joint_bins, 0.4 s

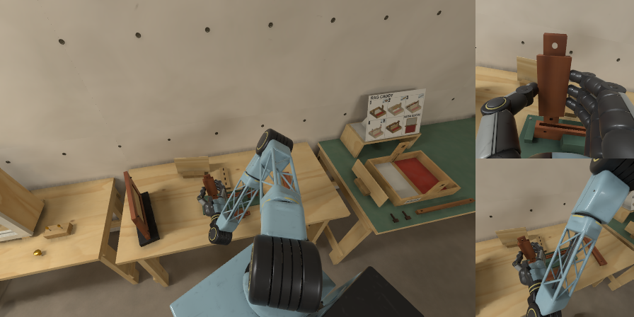R joints 44 99 26 119 -22 -111 45, 638 -129 186, 92 -39 -8, -37 -92 12, 50, tips 0 -41 175, 30 32 178, 0 32 178, -30 32 178. Torso joints 851. Camera 4 157 1180, 54 -39 -74, -59 -81 0

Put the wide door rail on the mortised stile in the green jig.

134 139 131 120 112 119 138 59 128 128 128 128 128 128 128 128 128 128 128 128 126
